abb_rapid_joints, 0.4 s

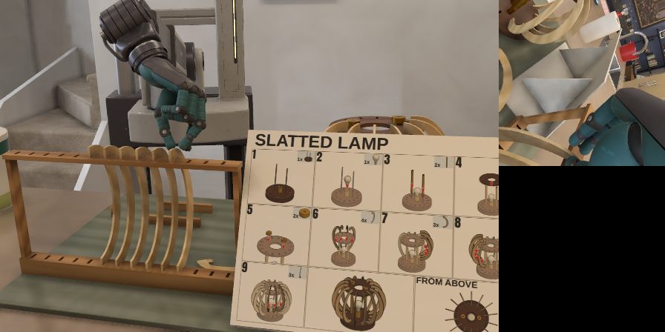R joints -1 103 204 31 -70 -85, 821 97 1176, 44 -12 -89, 26 96 0, 9, tips 15 35 122, 23 60 122, 6 59 123, -9 31 78, -18 32 71. Torso joints 709. Base. Camera 1697 202 1412, -95 1 -30, 2 100 -3
MoveAbsJ [-0.8,102.8,204.4,30.7,-69.9,-85.1], vmax, fine, tool0;
g_MoveTo 9.3;
Set_thumb [15.1,35.3,121.9];
Set_index [23.3,59.8,122.3];
Set_middle [6.3,59.4,122.8];
Set_ring [-8.6,31.1,78.3];
Set_little [-18.1,32.3,70.9];
Set_torso [709.5];
Set_base [0.0,0.0,0.0];

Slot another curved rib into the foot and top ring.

MoveAbsJ [-0.8,102.0,205.4,30.6,-69.0,-85.8], vmax, fine, tool0;
Set_thumb [14.9,35.9,122.2];
Set_index [23.3,58.9,122.2];
Set_middle [6.3,59.3,122.9];
Set_ring [-9.1,31.2,78.1];
Set_little [-17.8,32.0,71.1];
Set_base [0.0,-0.2,0.0];
